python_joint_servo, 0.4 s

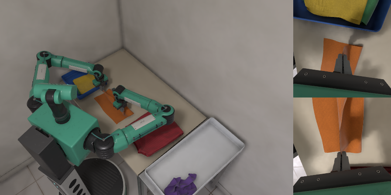R joints 87 27 -98 116 -97 83 10, 465 -52 88, -1 0 -100, 98 -20 0, 2. L joints 92 44 -104 109 -93 77 -44, 545 199 87, 0 0 -100, 95 -32 0, 2. Torso joints 632. Base. Camera -300 -748 1543, 52 33 -79, 53 -85 0
right.servo_j([1.516, 0.480, -1.716, 2.017, -1.688, 1.443, 0.181])
right.gripper.move(0.002)
left.servo_j([1.612, 0.775, -1.823, 1.905, -1.620, 1.350, -0.768])
left.gripper.move(0.002)
torso.move(0.632)
base.move(0.000, 0.000, 0.000)

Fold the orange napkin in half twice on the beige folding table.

right.servo_j([1.465, 0.451, -1.758, 2.065, -1.765, 1.419, 0.237])
right.gripper.move(0.001)
left.servo_j([1.578, 0.821, -1.872, 1.984, -1.690, 1.298, -0.735])
left.gripper.move(0.001)
